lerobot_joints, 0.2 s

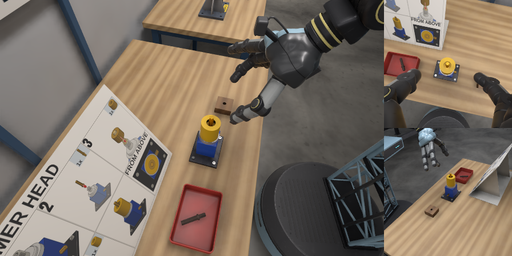R joints -1 6 -4 140 -5 -1 95, 603 -24 265, 57 -3 -82, -5 -100 0, 99, tips 0 -63 176, 30 125 157, 0 60 178, -30 124 157. Torso joints 517. Camera 696 323 618, 2 -57 -82, -100 -6 2
{"j1.pos": -1.1, "j2.pos": 5.6, "j3.pos": -3.6, "j4.pos": 140.3, "j5.pos": -4.7, "j6.pos": -0.5, "j7.pos": 95.1, "grip.pos": 65, "thumb_x.pos": 0.0, "thumb_y.pos": -62.6, "thumb_z.pos": 176.1, "index_x.pos": 30.3, "index_y.pos": 124.6, "index_z.pos": 156.7, "middle_x.pos": 0.0, "middle_y.pos": 60.0, "middle_z.pos": 178.3, "ring_x.pos": -30.3, "ring_y.pos": 124.3, "ring_z.pos": 157.2, "t1.pos": 517.1}

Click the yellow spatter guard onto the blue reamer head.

{"done": true}
